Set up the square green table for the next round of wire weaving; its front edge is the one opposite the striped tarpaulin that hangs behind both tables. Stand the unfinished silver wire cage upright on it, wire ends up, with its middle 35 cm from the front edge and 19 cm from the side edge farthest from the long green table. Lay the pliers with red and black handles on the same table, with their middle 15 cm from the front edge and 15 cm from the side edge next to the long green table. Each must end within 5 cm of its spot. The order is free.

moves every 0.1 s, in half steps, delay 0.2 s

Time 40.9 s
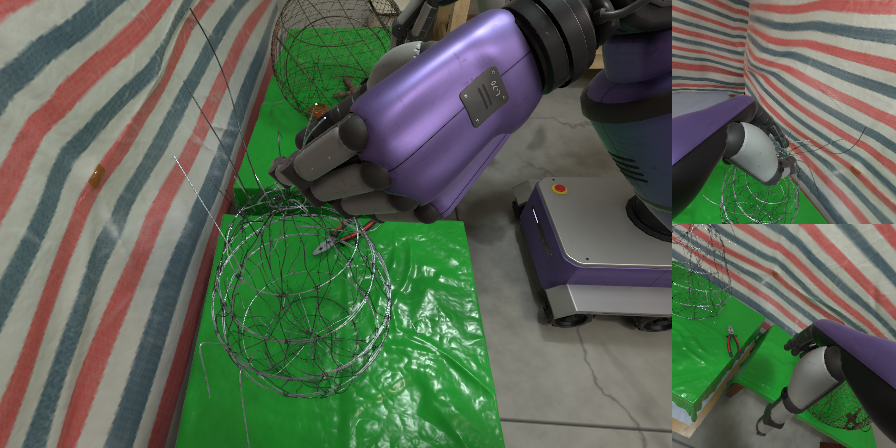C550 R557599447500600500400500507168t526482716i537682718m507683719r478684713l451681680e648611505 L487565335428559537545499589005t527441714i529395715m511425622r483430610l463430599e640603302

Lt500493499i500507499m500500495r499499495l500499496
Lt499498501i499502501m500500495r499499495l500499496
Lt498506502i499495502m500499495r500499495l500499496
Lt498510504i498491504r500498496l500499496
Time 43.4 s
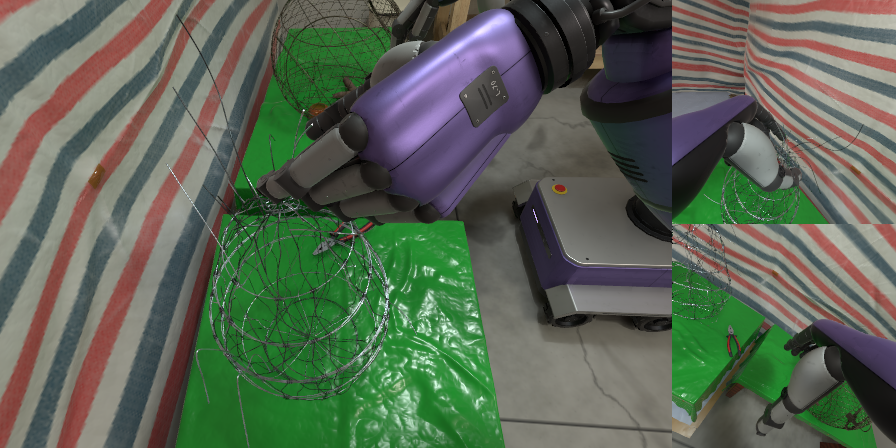C550 R557599447500600500400500507168t526482716i537682718m507683719r478684713l451681680e648611505 L487565335428559537545499589051t526471718i526365719m511424630r483430616l463432604e640603302

L560468476
L566468478e516498472
L567476485502502496500
L566494503503504493500
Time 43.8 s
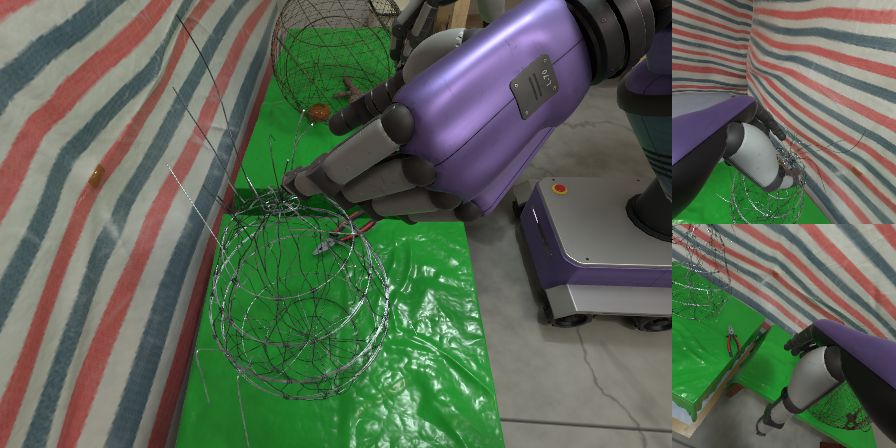C550 R557599447500600500400500507168t526482716i537682718m507683719r478684713l451681680e648611505 L497560331427558536544499590050t526471718i526365719m511424630r483430616l463432604e644605298

L563510521506506492500
L558524532507506490500
L550528537507506490500e510516511
L532536547506506492500e505516518
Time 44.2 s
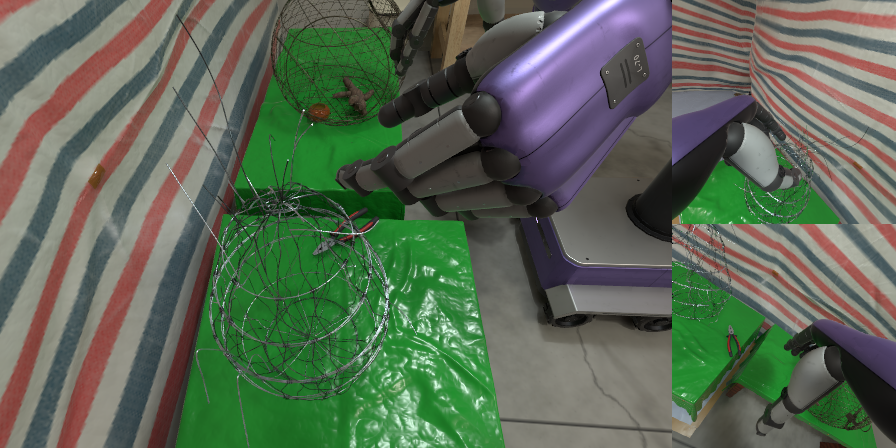C550 R557599447500600500400500507168t526482716i537682718m507683719r478684713l451681680e648611505 L511559331429559539546496589050t526471718i526365719m511424630r483430616l463432604e649607294

L517542555504504491500
R502500501 L509550560504504491500
L506546561505504493500
L507544560504504495500
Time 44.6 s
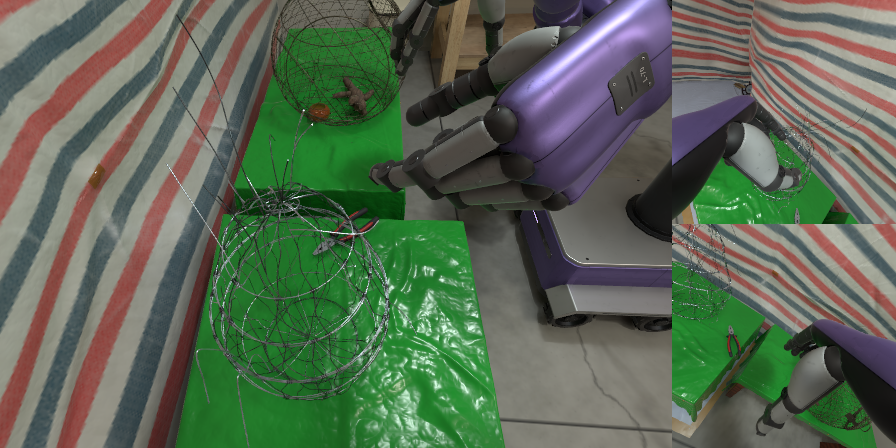C550 R557599447500600500400500507168t526482716i537682718m507683719r478684713l451681680e648611505 L519567341433560543547490587050t526471718i526365719m511424630r483430616l463432604e652612297

L508544558504504495500e502520531
L508548558505504493500e503518529
L509546556505504493500
L510544559504506495500
